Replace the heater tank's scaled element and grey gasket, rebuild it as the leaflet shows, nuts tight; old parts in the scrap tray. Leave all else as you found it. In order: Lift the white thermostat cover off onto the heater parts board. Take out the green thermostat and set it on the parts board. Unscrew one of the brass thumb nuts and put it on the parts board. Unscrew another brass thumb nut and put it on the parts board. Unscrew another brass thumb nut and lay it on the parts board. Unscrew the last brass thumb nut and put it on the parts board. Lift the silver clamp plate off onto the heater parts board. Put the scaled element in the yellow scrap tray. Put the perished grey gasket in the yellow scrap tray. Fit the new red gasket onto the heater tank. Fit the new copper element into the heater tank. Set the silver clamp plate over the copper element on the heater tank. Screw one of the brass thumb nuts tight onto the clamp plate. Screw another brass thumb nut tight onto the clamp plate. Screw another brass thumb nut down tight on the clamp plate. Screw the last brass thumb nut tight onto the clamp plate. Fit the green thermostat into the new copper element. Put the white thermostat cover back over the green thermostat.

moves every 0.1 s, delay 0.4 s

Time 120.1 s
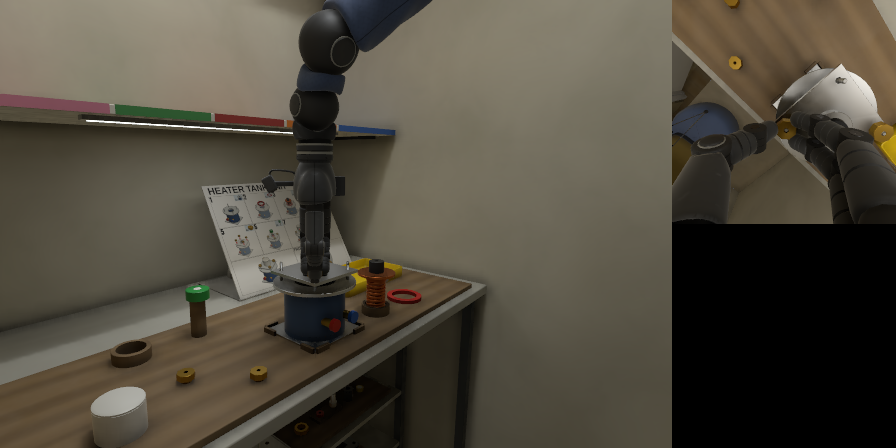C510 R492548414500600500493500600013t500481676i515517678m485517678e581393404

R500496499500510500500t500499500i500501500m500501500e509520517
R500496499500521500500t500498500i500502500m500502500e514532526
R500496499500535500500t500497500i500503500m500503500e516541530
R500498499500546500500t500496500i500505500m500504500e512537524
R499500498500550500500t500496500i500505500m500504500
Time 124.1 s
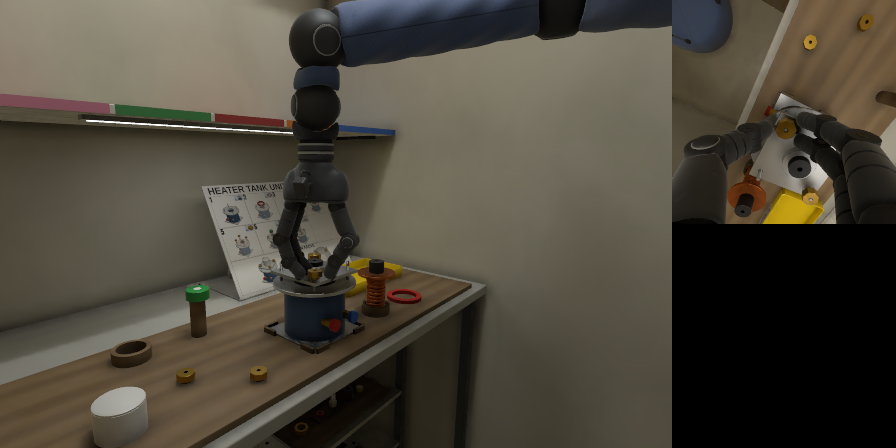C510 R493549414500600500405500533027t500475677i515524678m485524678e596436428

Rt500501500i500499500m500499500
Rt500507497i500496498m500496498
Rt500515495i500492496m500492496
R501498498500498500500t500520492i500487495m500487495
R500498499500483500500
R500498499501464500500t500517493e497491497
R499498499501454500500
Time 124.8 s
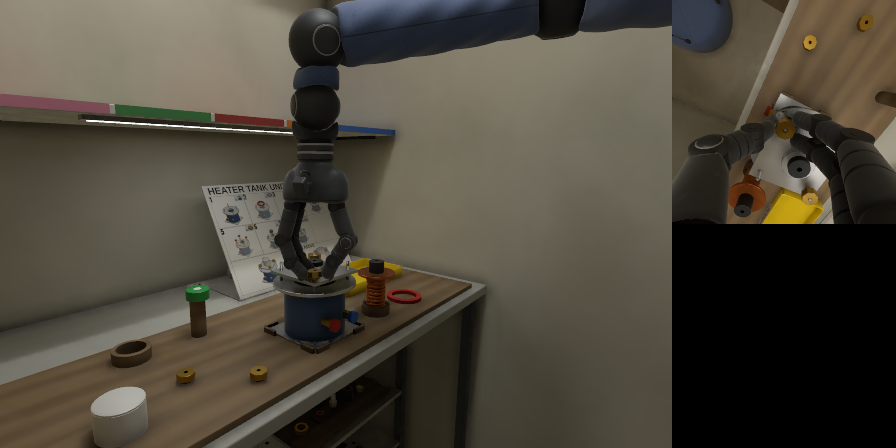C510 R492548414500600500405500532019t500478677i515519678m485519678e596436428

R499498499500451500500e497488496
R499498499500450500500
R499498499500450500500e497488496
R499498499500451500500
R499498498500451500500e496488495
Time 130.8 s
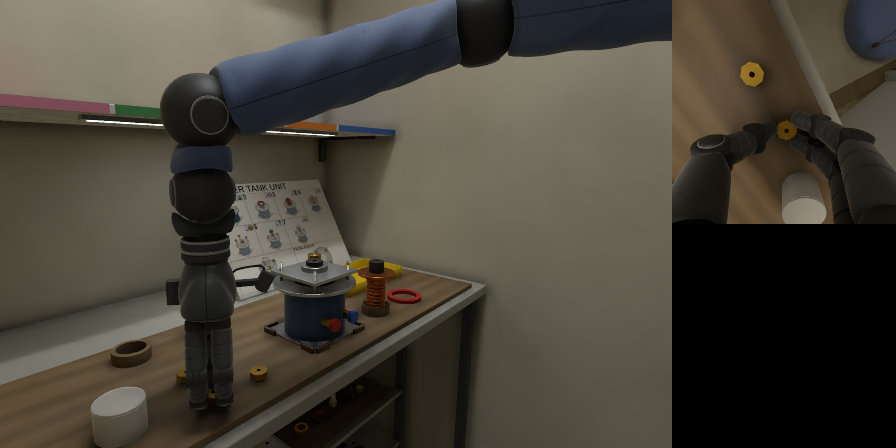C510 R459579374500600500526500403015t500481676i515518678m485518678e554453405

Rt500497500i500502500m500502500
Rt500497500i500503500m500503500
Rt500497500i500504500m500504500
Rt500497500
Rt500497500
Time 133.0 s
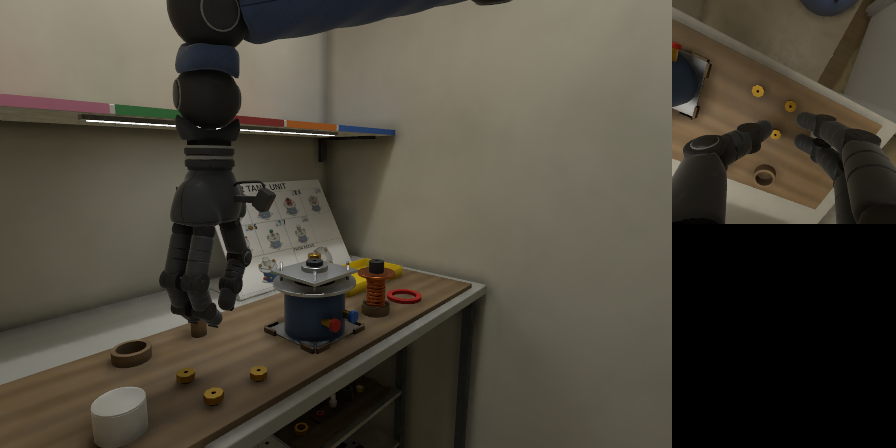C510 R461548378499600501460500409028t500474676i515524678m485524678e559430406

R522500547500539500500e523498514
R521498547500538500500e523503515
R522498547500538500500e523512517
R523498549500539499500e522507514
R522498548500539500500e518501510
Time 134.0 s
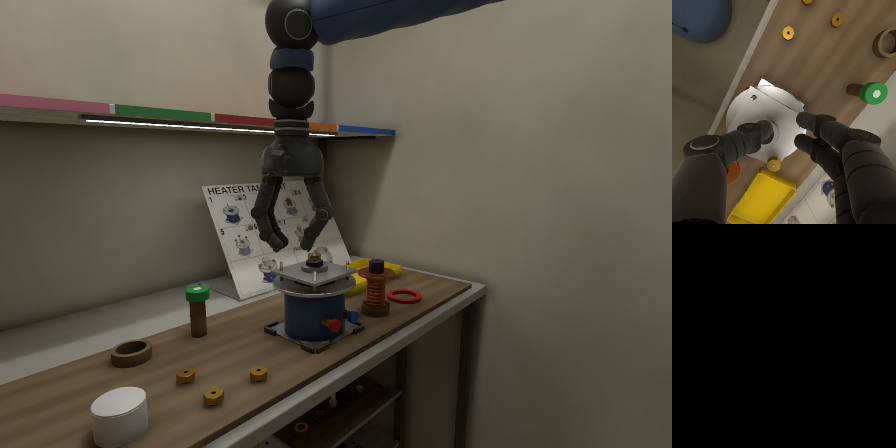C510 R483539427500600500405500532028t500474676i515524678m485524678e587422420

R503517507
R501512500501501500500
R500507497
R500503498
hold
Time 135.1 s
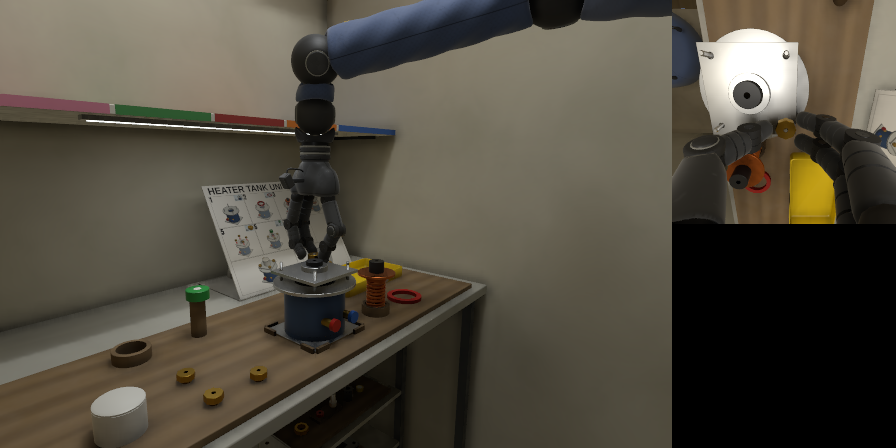C510 R491549445500600501430499572028t500474676i515524678m485524678e594432426

Rt500504500i500495500m500495500
Rt500504500i500495500m500495500
Rt500504500i500495500m500499500
Rt500499500i500495500
Rt500505498i500496498m500495498
Rt500512495i500491496m500489496
R501499499500499500500t500514495i500490496m500488496
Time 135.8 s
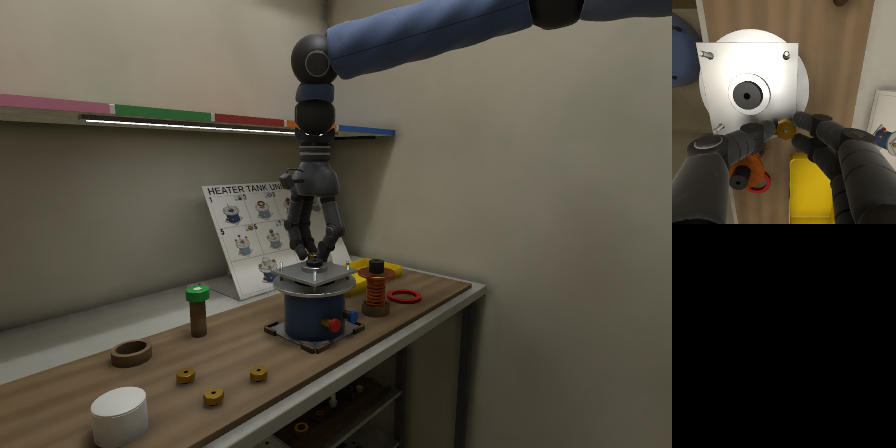C510 R491549445500600501430499572019t500478677i515519678m485520679e594432426

R501498499500483500500
R501498499500463499500t500513495i500490496m500488496e492490494
R501498499501452499500t500515494i500489496m500487496
R501497499501451500500t500517493i500489495m500487495e492485493
R501497498500450500500t500517493i500487495
R500498498500448500500i500484494m500490496
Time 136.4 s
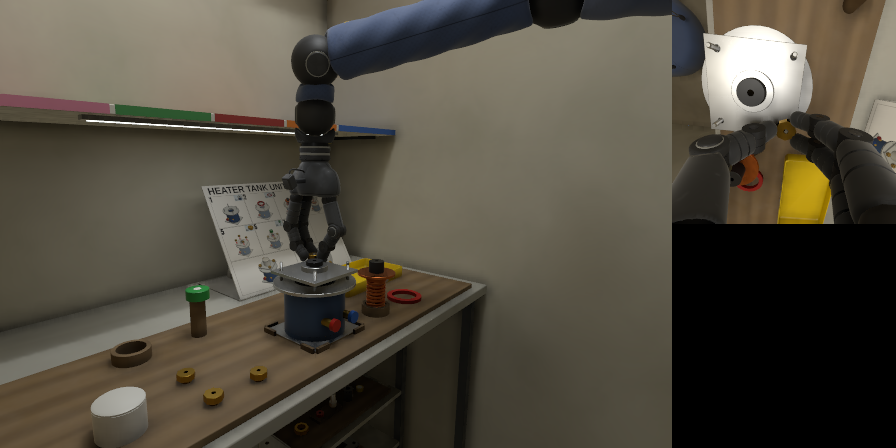C510 R491549445500600500419500558015t500480676i515516677m485518678e594431426

R500498497500447500500e492486492
R500498497500447500500
R500498497500448500500e490485490
R501498497501447500500
R501498498501447500500
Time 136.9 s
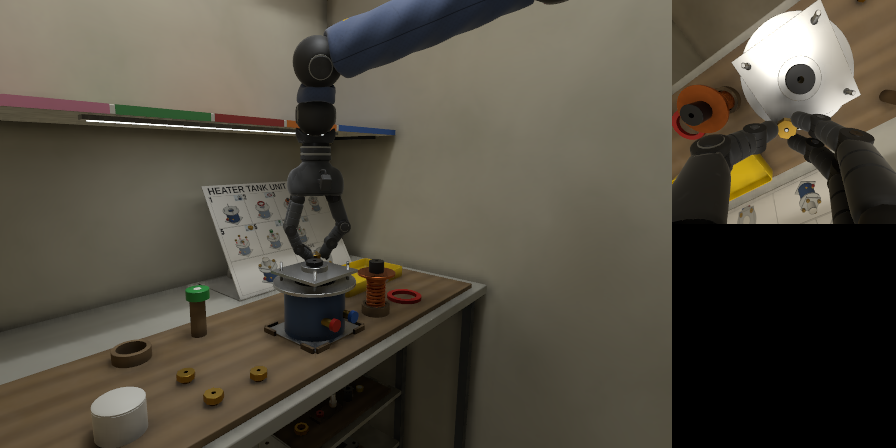C510 R491549446500600501405500468013t500481676i515517678m485516677e592422423

R501498498500448500500e488485488
R501498497500448500500
R501498497500450500500
R501498498500452500500
R501498498500453500500e492500496
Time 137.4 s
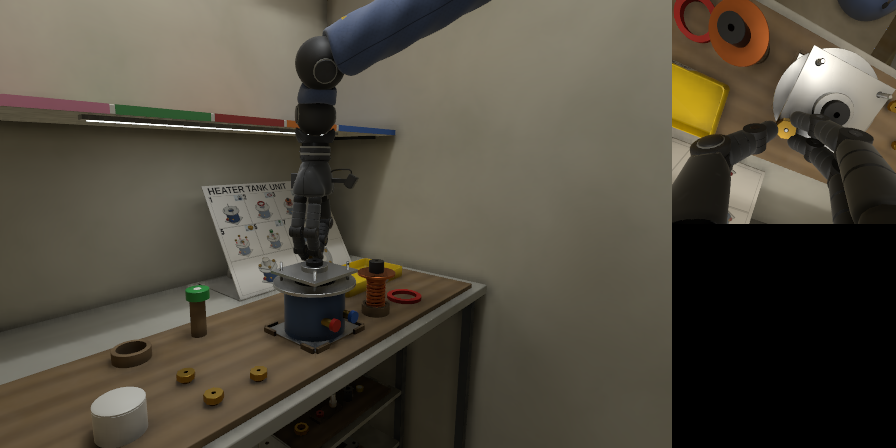C510 R491549446499600501474501403013t500481676i515517678m485516677e588412418

R501498498501452500500e496505500
R501498498501452500500e497506501
R501498498500452500500e496506501
R501498498500452499500e495507501
R501498498501453499500e495506500
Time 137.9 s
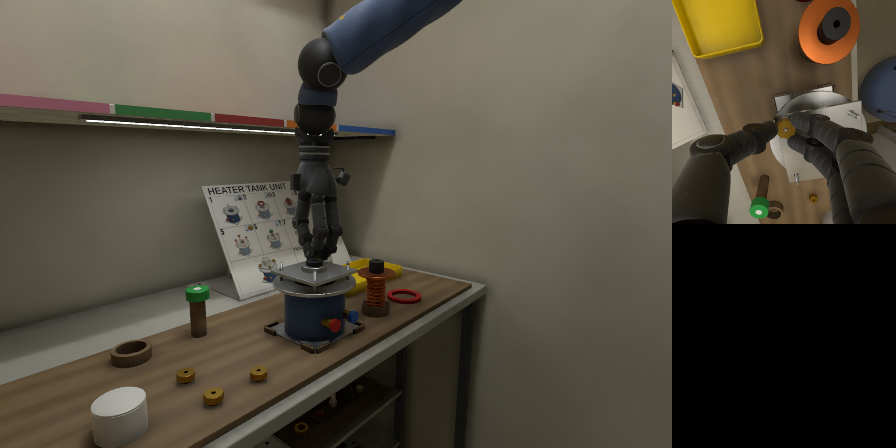C510 R490549446499600500562501421013t500481676i515517678m485515677e583405412

R501498498500453500500e496505500
R501498498500452500500e496504500
R501498498500453500500e496504500
R501498498500453500500e496505500
R501498498500453500500e496505500
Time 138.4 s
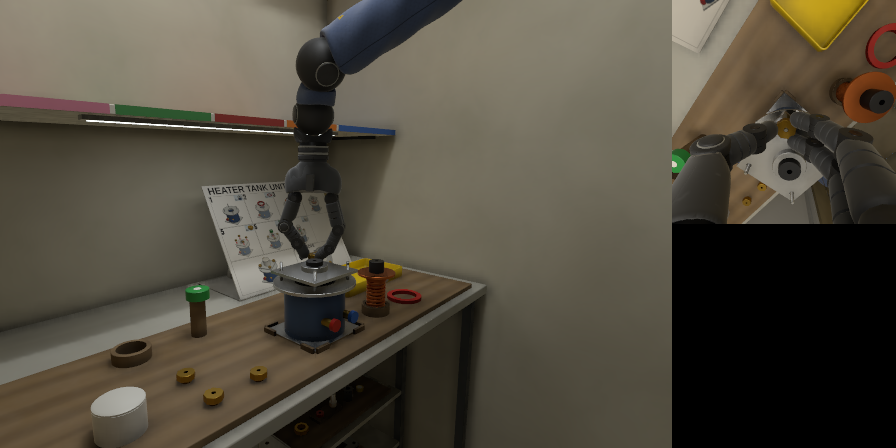C510 R490549445499600500600501499013t500481676i515517678m485515677e583405412

R501498498501452500500e496505500
R501498498501452500500e496505500
R501498499500455500500e496505500
R501498499500470500500
hold
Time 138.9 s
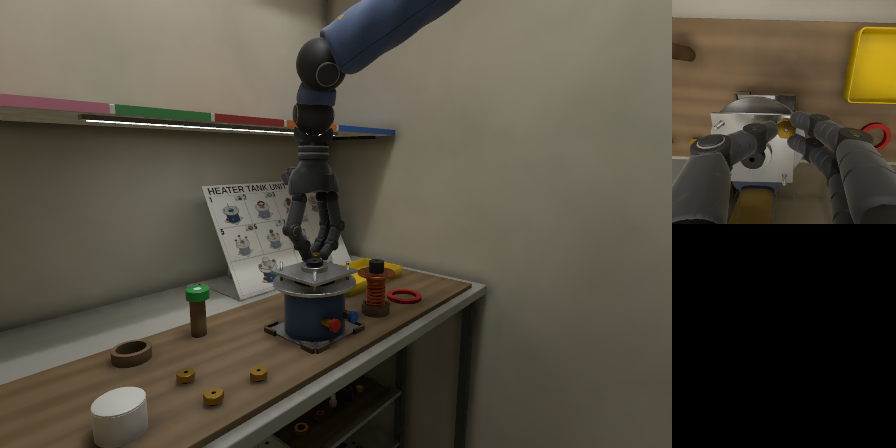C510 R490549445500600500563501578013t500481676i515517678m485515677e583405412

hold
R500498499500500500500
hold
Rt500514494i500488495m500492497e497507502
Rt500505498i500495498m500497499e499509504
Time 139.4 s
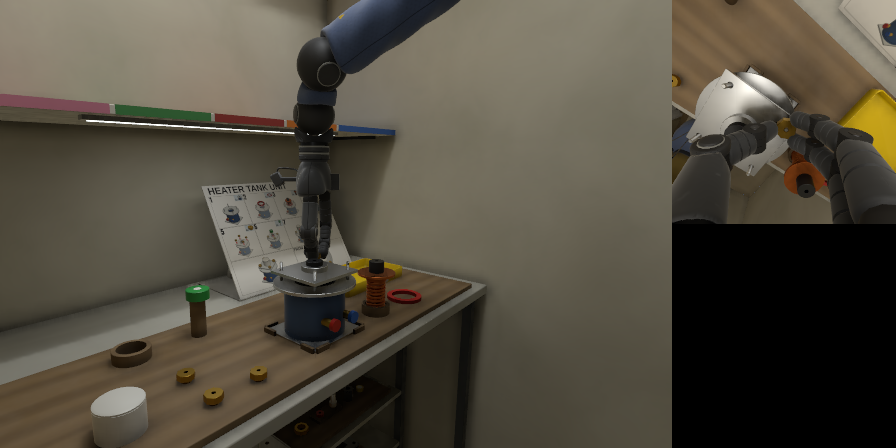C510 R491549445500600500515500599013t500481676i515517678m485515677e582405411

R501497498500501500500t500499500i500501500m500501500e501510506
R500496498500509500500t500498500i500502500m500502500e506518512
R500496498500519500500t500497500i500503500m500503500e509527517
R500497498500533500500t500496500i500503500m500504500e509528516
R500498499500544500500t500497500i500503500
R499498499500550499500t500499500i500503500
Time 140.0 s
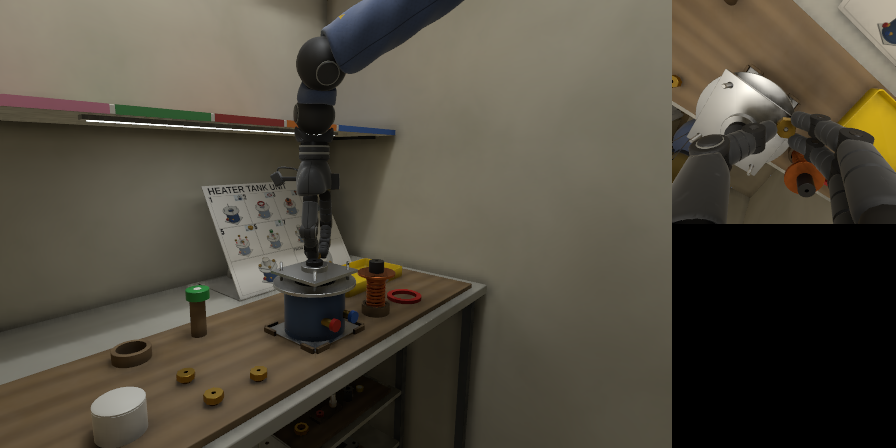C510 R491548445500600500517500599016t500479676i515518678m485517678e584406413

R499499498500551499500i500503500m500502500
R499499499500551500500t500499500i500502500m500502500
R500499499500551500500m500502500
R501498500500550500500m500502500
R501499499500547500500t500499501e500516505
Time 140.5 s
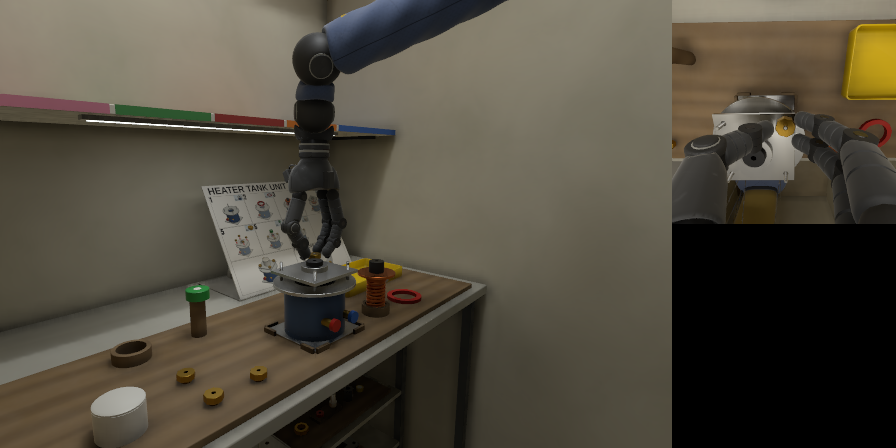C510 R490548445500600500579500561023t500476676i515522678m485521678e589417420

R500499499500543500500e498510502
R499499499500543500500
R500498499500546500500e499513503
R501498499500547500500
R501499499500548500500
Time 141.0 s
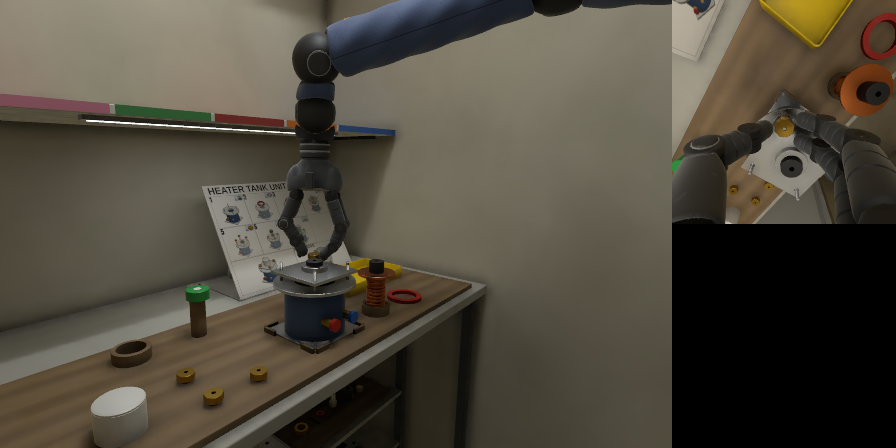C510 R491548445499600500597501474027t500475676i515524678m485524678e593427425

R502500499500549500500
R501498499500549500500
R501498498499549500500e498514502
R501499498499549500500
R501499498500548499500
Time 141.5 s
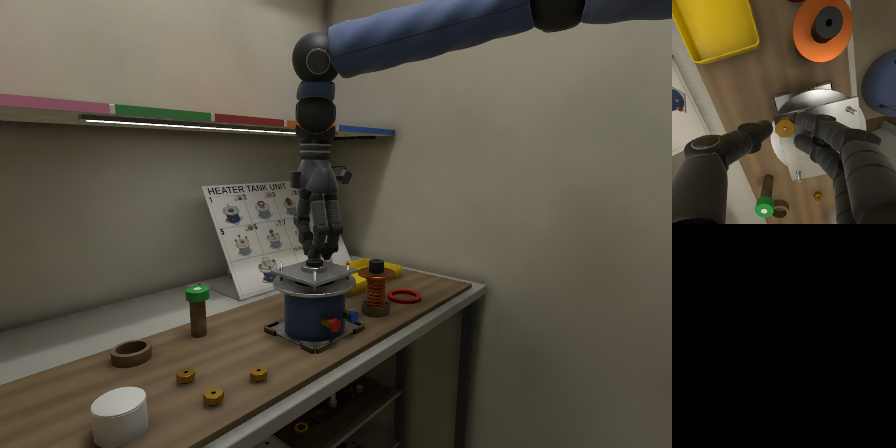C510 R491548446499600501541501409027t500474677i515524678m485524678e595433427

R501498498500548499500
R501499498500549500500e497512501
R501499498500550500500
R500498497500549500500
R500499497500548500500
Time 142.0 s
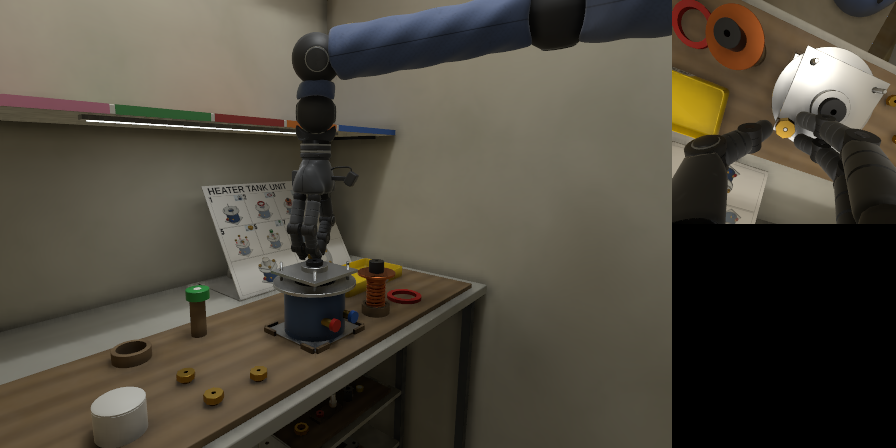C510 R491548446499600501452501412027t500474677i515524678m485524678e596440429

R500498498500548500500e497511500
R500498498500547500500e498508500
R500499497500546500500e496505499
R501499497500547500500e497502499
R500498498500546500500e495499498
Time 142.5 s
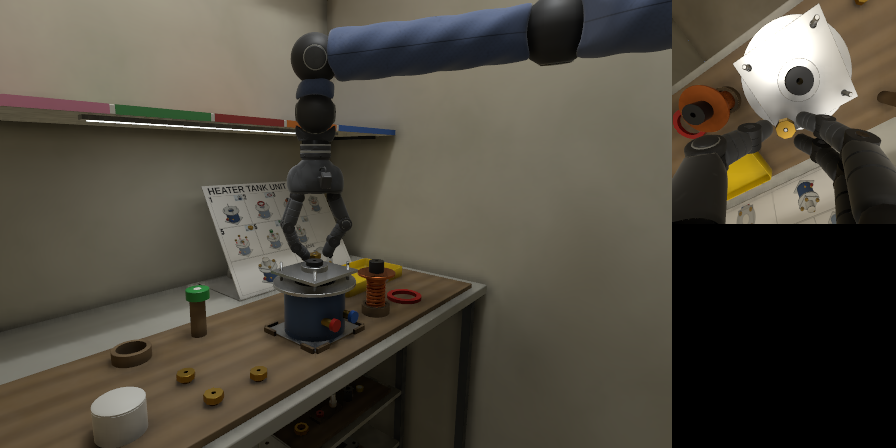C510 R491548445500600501401500486027t500474677i515524678m485524678e597446430

R500499498500542500500e495491497
R499501498500535500500e495485496
R499500498500520500500
Re498497499
hold
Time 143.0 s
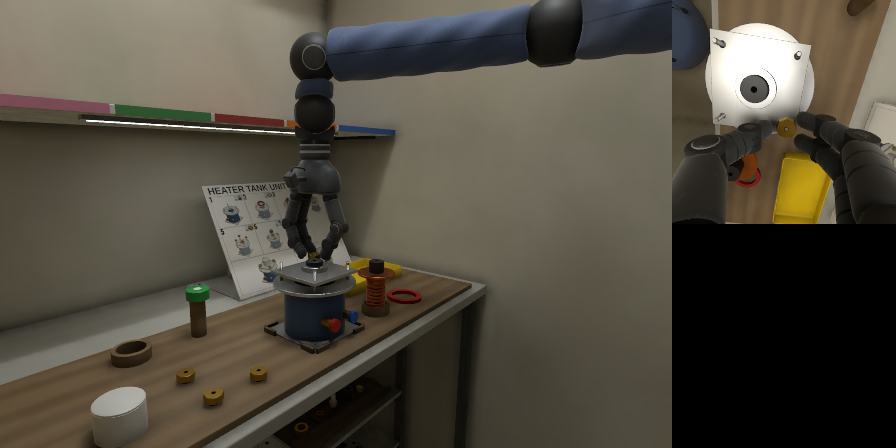C510 R491548445500600501426500567027t500474677i515524678m485524678e596447430

hold
Rt500505500i500496500m500496500
Rt500506500i500495500
Rt500506500i500495500m500495500
Rt500506500i500495500m500495500
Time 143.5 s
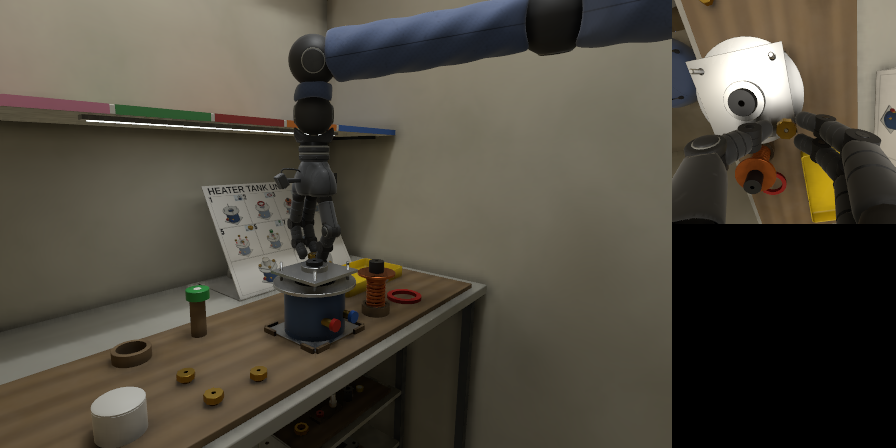C510 R491549445501600501445500583027t500474677i515524678m485524678e595442429

Rt500501500i500495500m500495500
Rt500502499i500499500m500499500
Rt500506497i500496498m500497498
Rt500511495i500493497m500494497
R501499498500497500500t500513495i500491497m500492497e499498499
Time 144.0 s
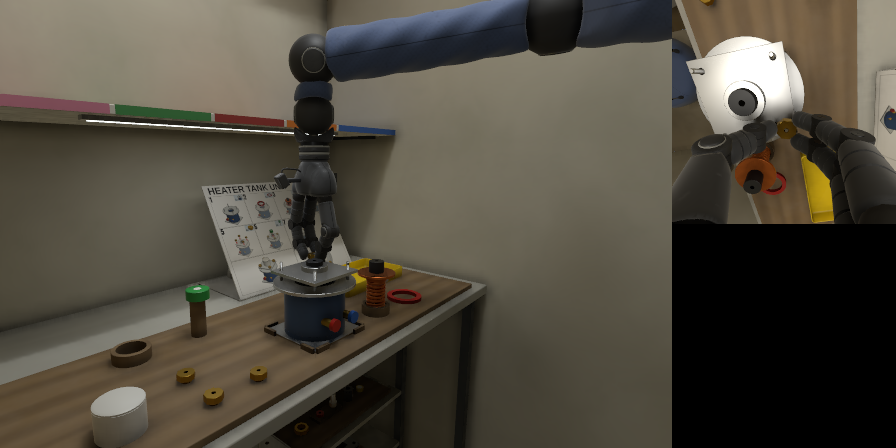C510 R491549445501600501445500583016t500480678i515519679m485519678e595442429

R501498499500481501500i500492497e496483496
R501497500500463501500
R501497500500455500500e495485495
R500498500500452500500i500492497
R500497500500451500500
R500498500500451500500e494489495
R500498500501451500500
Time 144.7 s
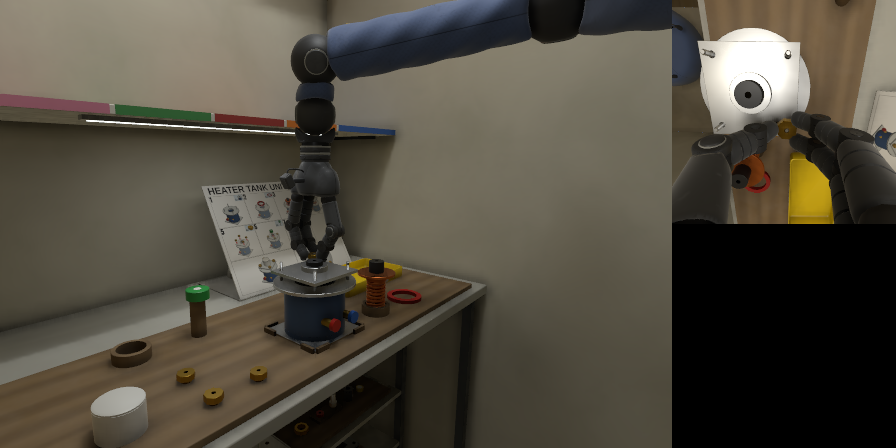C510 R491549445500600501424500564014t500482676i515518678m485518678e595437428

R499497499501453500500
R499498499500457500500
R499498499500457500500
R499497499500453500500
R499498498500450500500
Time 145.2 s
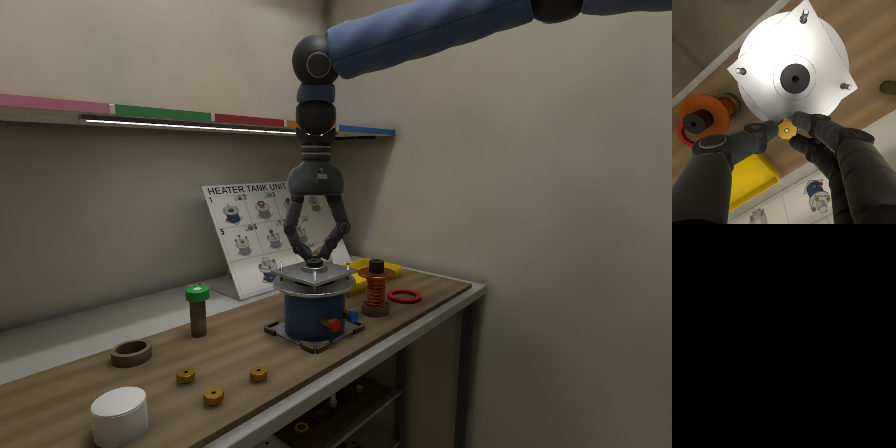C510 R492549446500600500402500478014t500482676i515518678m485518678e594429426

R499498498501449500500e491485491
R499497498501449500500
R500497497500448500500
R500498497500447500500e488485489
R500498497500446500500
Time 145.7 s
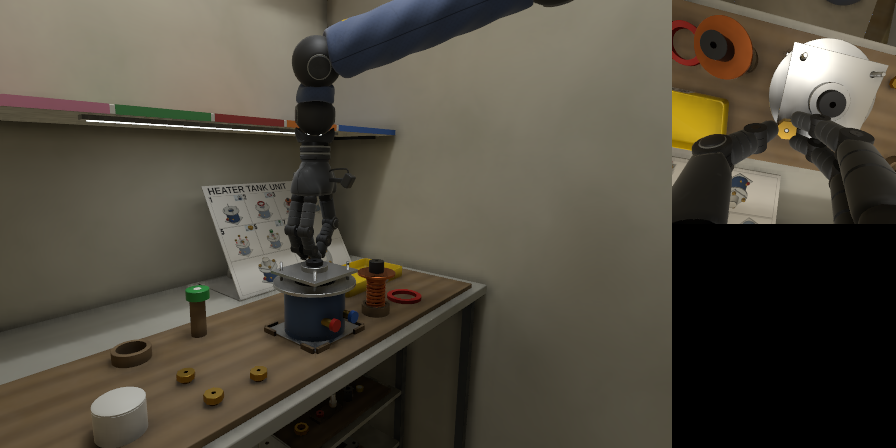C510 R491549446500600500454500411014t500482676i515518678m485518678e591423423

R500498496500447500500
R501498497500448500500
R501498497501450500500e488486487
R501497497501451500500e490490490
R502498497500452500500e494499496
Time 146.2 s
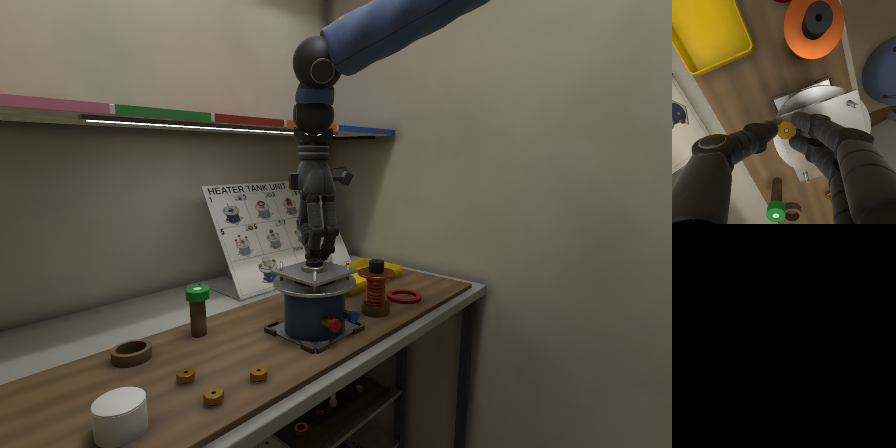C510 R490549446500600500549500413014t500481677i515517678m485517677e586412417

R502498497500452500500e497503500
R502498497500453500500e498504501
R502498498500454500500e498505502
R502498498500454500500e498505501
R503498498500454500500e498505501
